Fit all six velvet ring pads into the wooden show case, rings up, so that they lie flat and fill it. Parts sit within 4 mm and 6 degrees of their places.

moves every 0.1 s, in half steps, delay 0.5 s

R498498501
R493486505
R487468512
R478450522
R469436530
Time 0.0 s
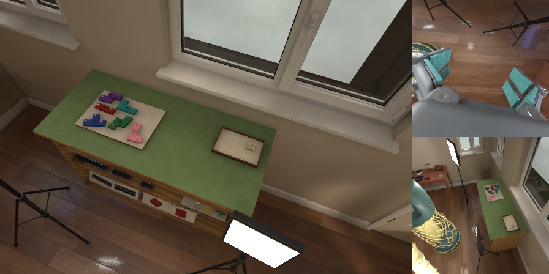C556 R624756205500600500583500445112e561596201

R465426542
R465422553
R467422563
R467428569
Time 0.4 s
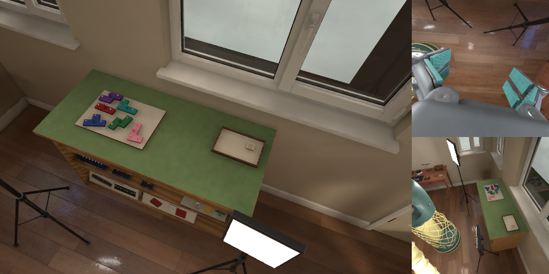C556 R623752207500600500583500445112e559593201

R469432579
R468438586e441466556
R467444589
R467450591
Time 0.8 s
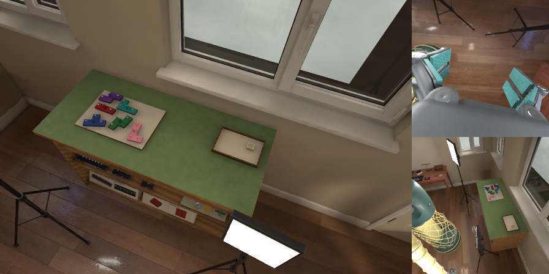C556 R616736217500600500583500445112e549581206

R472456591
R474462592
R476466596
R475470600
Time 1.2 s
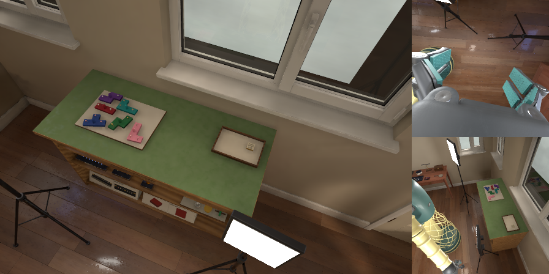C556 R609722234500600500583500445112e536571217

R476474602e460508557
R479478605
R484484605
R484486601
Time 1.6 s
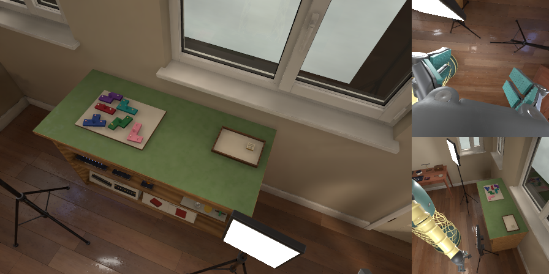C556 R603712254500600500583500445112e525567228

R482492600
R482494602
R482496606
R485496607
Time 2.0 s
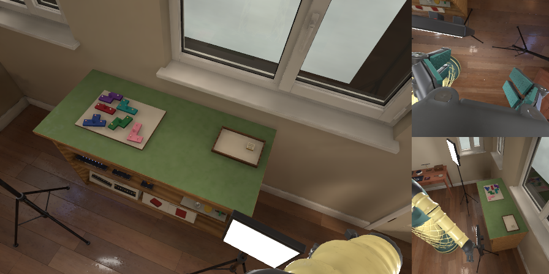C556 R598707277500600499583500445112e516569240

R486500600e483540550
R488502589
R489502569
R491500547
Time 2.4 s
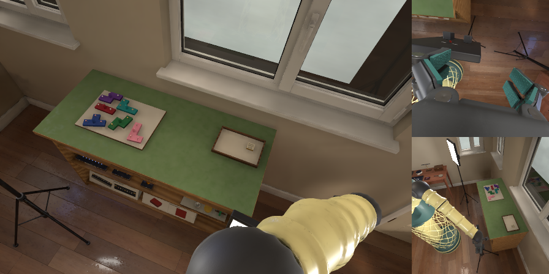C556 R594705300500600499583500445112e511574251

R495500526
R497500510
hold
hold
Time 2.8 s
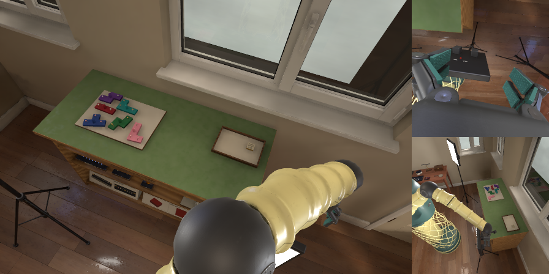C556 R591705321500600499583500445112e507583262

hold
hold
B502500502
B506500509
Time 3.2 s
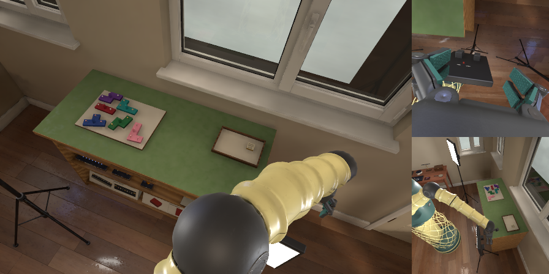C556 R590705326500600500583500445112e507586265

B511500518
B516500527
R497502508 B522501536
B527501545
B532501551
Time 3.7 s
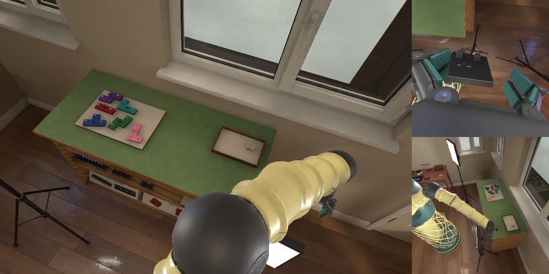C556 R590705327500600500584500445112e507586265

B536502558
R497500503 B540502565
B544503569
B546503574
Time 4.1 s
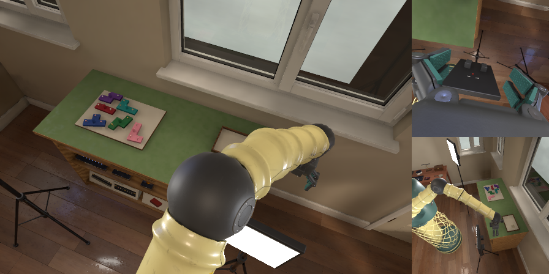C556 R579705352500600500589501454112e504586280

B548503576
B549504578
B550504581
R494498502 B550504579
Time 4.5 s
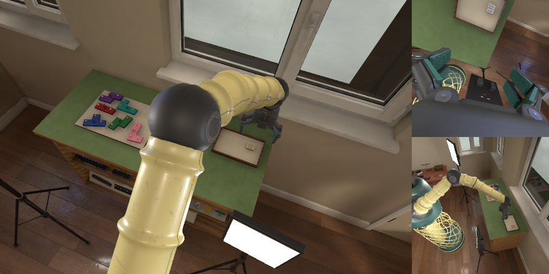C556 R554705398500600500596500470112e493586311

B550504579
B548504576
R499498496 B546503572
B544503568
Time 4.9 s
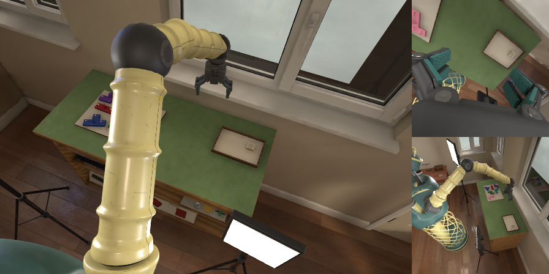C556 R508705449500600500600500494112e471586350

B540503565
R499496498 B537503560
B533502551
R502496495 B528502543
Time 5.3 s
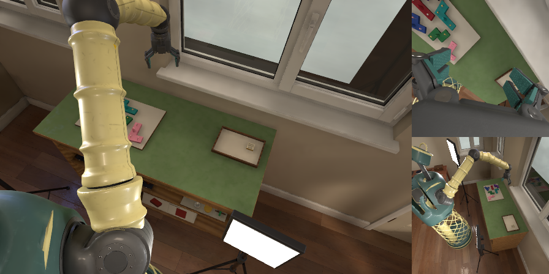C556 R451706489500600499598500518112e438586383

B523501536
R505496496 B518501527
B512501519
R504498499 B506501512
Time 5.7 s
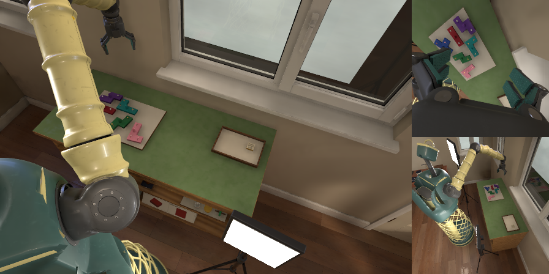C556 R400706510500600499593500537112e406586404

R506498498
hold
hold
hold
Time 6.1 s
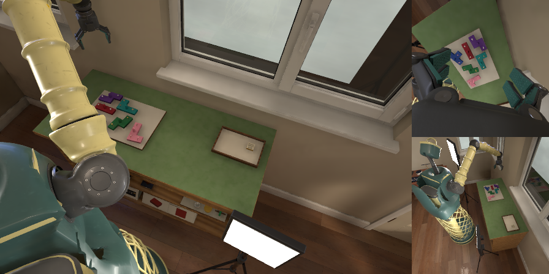C556 R373705517500600500589500546112e387586413

hold
hold
hold
hold
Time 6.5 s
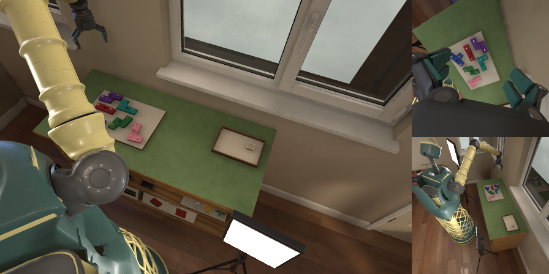C556 R371705517500600500588500547112e384586415

hold
hold
R500520496500500500460 B500500500
R500542494500498500460
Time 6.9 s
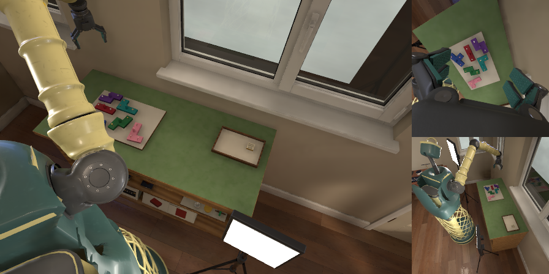C556 R370705517500600500588500547112e384586415

R500568496500498500460
R500586496500498500460
R502598495500498500463
R504602494
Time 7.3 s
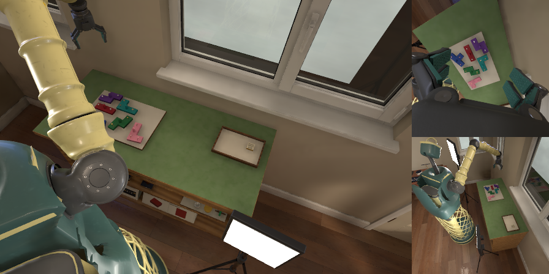C556 R370706517500600500588500547111e384586415

R504602494502498499500e490558530
R500604496502496499500e490562528
R500606496e495566530
R504608494501498502500e499568530
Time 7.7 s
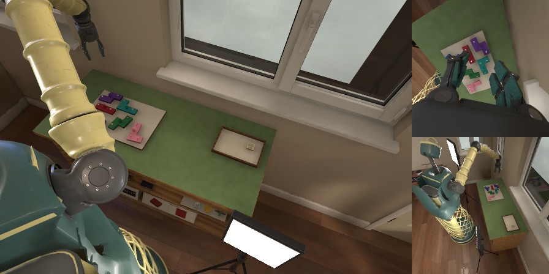C556 R370722516500600499587500549042e383592419

R507606495501498502500
R505604496
R499594498502498499500
R497580499
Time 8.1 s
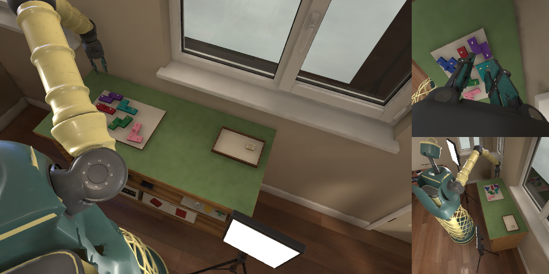C556 R370745515501600500586500550031e382605425

R498556501501498502500
R502540499
R503522501
R500512500
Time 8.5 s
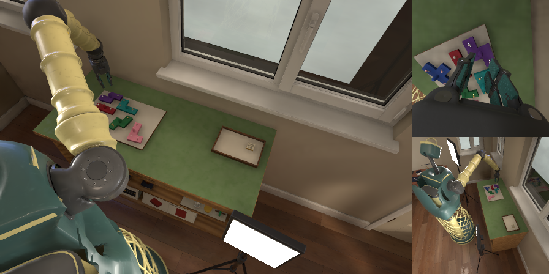C556 R372769514500600499586500551031e382621432

hold
hold
hold
hold
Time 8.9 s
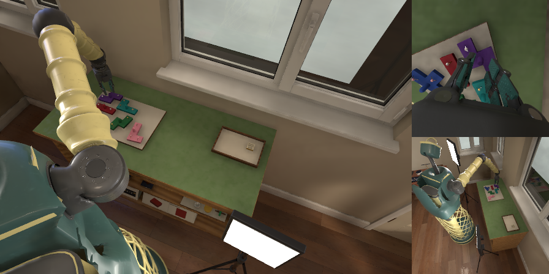C556 R372781514500600499585501552031e383632435

R499510498
R499524496
R499532496
R499532498
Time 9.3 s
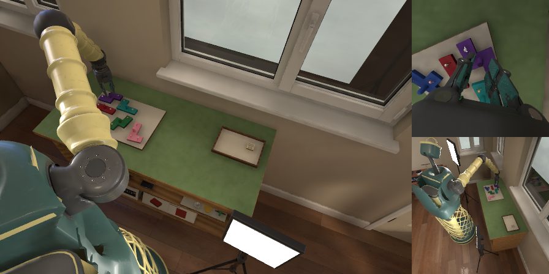C556 R371781515500600500585501552031e383633436

R500524500
R502516499
R500508500
hold
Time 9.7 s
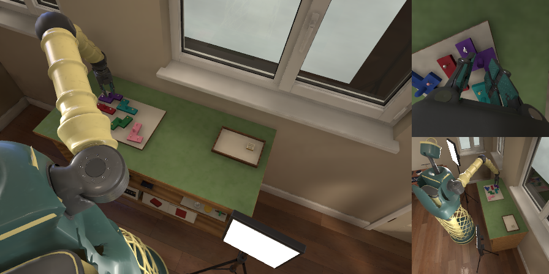C556 R371785514500600499585501552031e383635436

hold
hold
hold
R499500498500500500469
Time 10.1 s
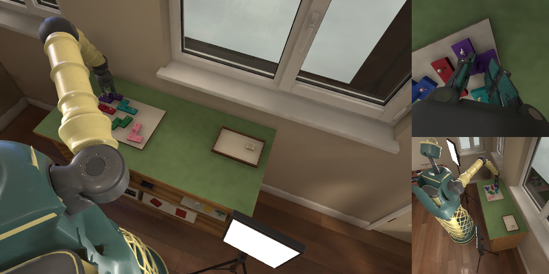C556 R372790514500600499585501552031e383640437

hold
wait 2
R500496500
R500482500
R500464500
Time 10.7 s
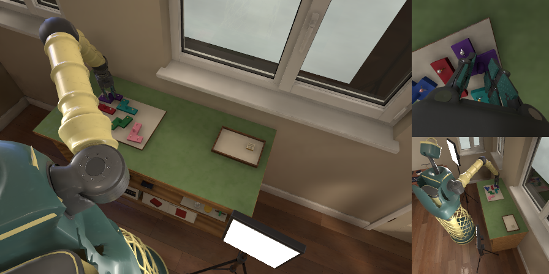C556 R371790514500600499585501552021e383641437

R505442496e490452487
R515428490e496436484
R539430480e516422487
R571444467499502498500e536422494
R591468459
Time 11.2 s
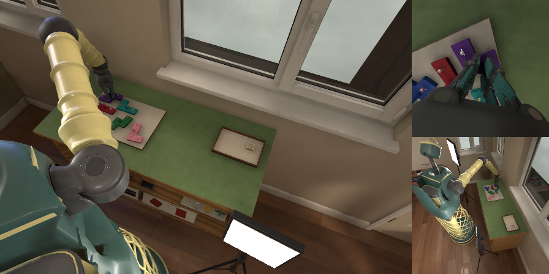C556 R371789514500600500585501552013e383639437

R597486457
R599496456
R598498454
R597498451
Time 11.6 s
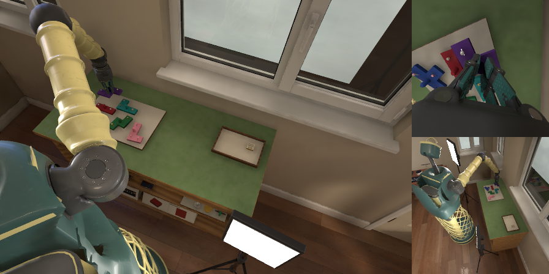C556 R376775512500600500585500552013e384626434

R597498451
R595500451
R593502452
R591500453500502500500
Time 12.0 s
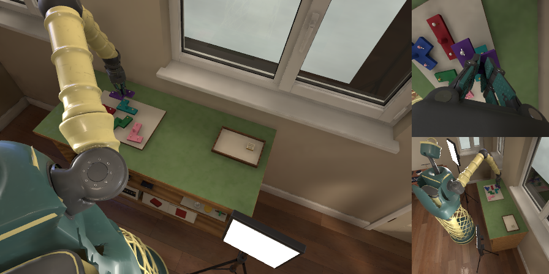C556 R396771503500600500586500552013e397613436

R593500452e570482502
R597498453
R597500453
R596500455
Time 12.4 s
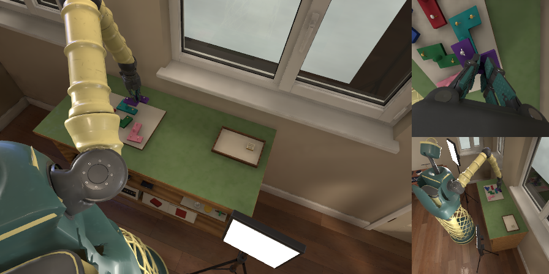C556 R418771492500600500586500552013e413606437

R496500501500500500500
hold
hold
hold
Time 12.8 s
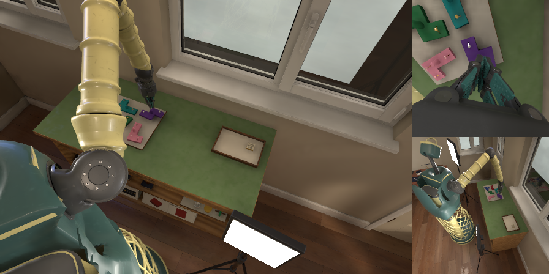C556 R439771482500600500586500551000e430602438

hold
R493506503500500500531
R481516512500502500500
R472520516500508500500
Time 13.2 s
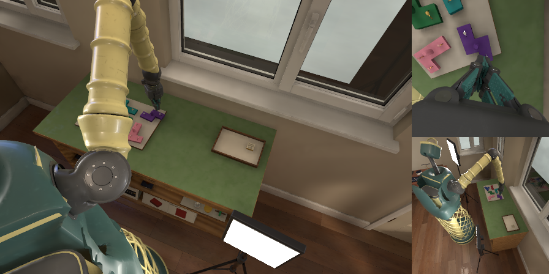C556 R444771480499600500586501551000e435601438

R472516511500516500500
R480518504500518500500
R486524503502516499500
R493528505
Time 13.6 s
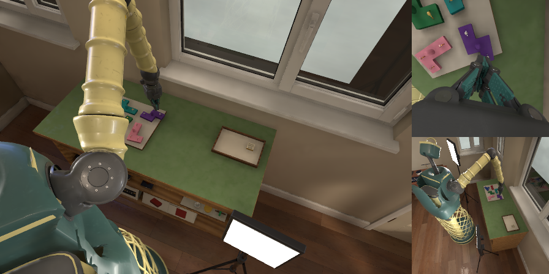C556 R443771480500600500586500551000e434602438

R495524504500502500500
R496512501
R499504498
hold
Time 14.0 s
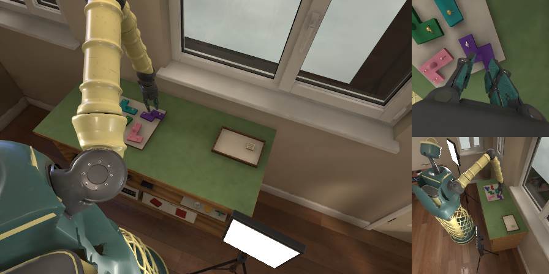C556 R438776482500600500591500542031e429606440

hold
hold
R500512500
R499524498
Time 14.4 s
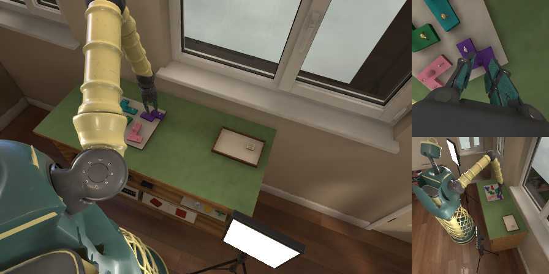C556 R436781483500600500592500539031e427610441

R501532497
R499532498
R499526498
R498516501
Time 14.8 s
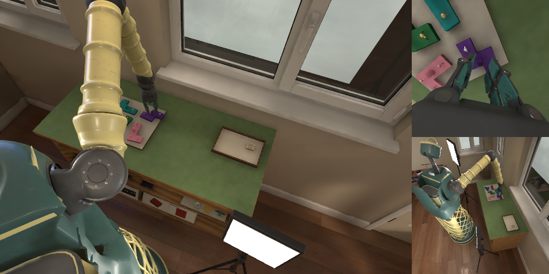C556 R437781483500600500592500539031e427611442

R499506498
R501502497
hold
hold
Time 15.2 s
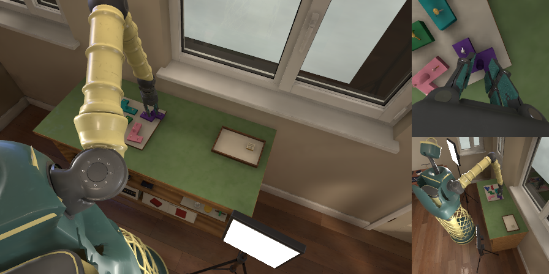C556 R437788483500600500592500539031e428616444

hold
R497498499500500500469
hold
hold
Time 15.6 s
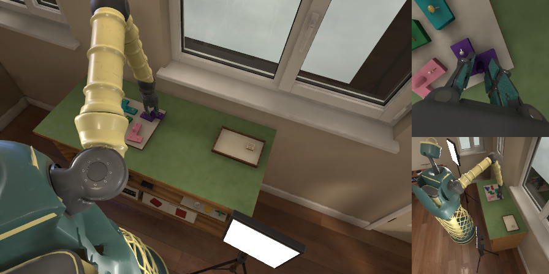C556 R437790483500600500592500539031e428619444

hold
hold
hold
R500490500
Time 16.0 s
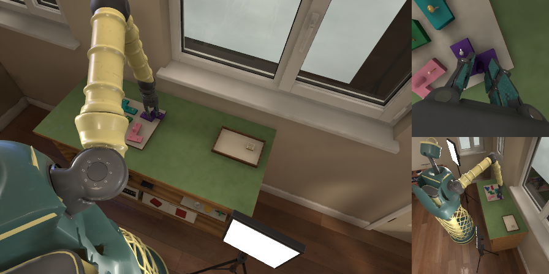C556 R437790483500600500592500539026e429619444

R500474500
R503454497
R510436492
R529430482500498500500
R559438470
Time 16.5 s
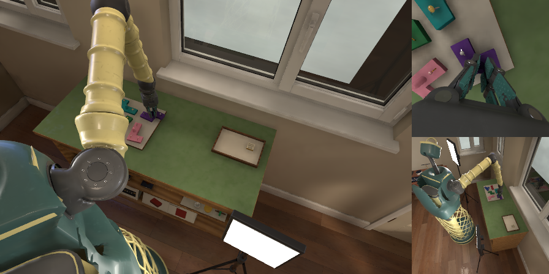C556 R437790483500600500592500539013e429619444

R581458461498498501500e562456482
R593480458e572474486
R593494458
R594496456499498498500
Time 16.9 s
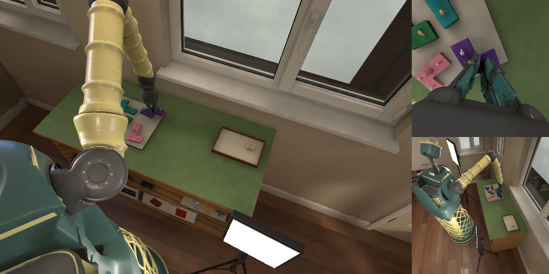C556 R438779482500600501592500539013e429610442

R592496455499496498500
R591500453
R594502456
R598502454500498500500
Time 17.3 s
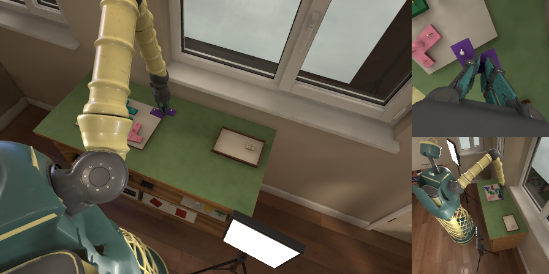C556 R457772474499600500592501540013e443600437

R599500456
R595498458499498498500
R594498456499498498500
R594498456
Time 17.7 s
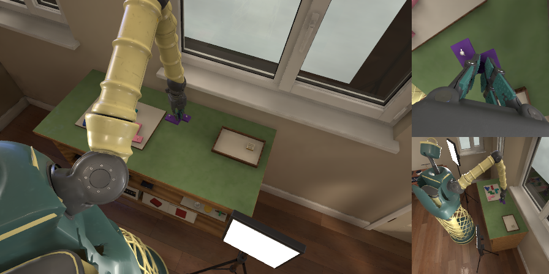C556 R477771464500600500591500542013e462598434

R594498456500498500500
R596498455
R594498456499498498500
R594496454499498498500
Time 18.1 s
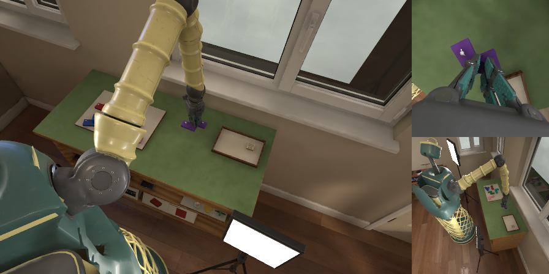C556 R499772455499600500590501543013e482598428

R594496454
R592496455501498497500
R592502455e555512461
R592508455499498498500e558522462
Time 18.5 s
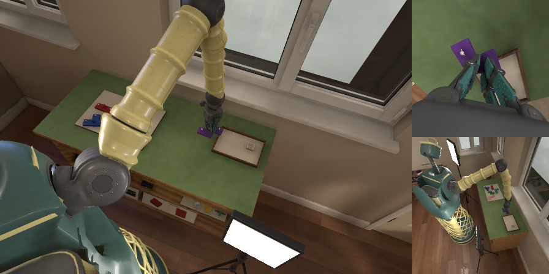C556 R521772445499600500590501544013e500598419

R581522459e558534466
R562540467500498500500e551548477
R540548476
R514542488
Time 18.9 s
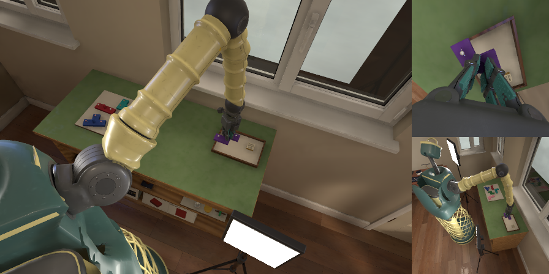C556 R542771435500600500589500546013e515599408

R497532497
R491520499
R490508497
R490498496
